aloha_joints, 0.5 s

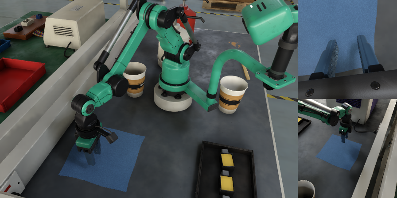R joints -22 41 128 0 90 66, 359 145 52, 0 0 -100, 70 71 0, 28. Camera 442 575 587, -39 -67 -63, -86 50 1
[-0.384, 0.710, 2.242, 0.001, 1.571, 1.159, 0.36]

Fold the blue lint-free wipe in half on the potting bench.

[-0.325, 0.503, 2.327, 0.002, 1.569, 1.101, 1.00]
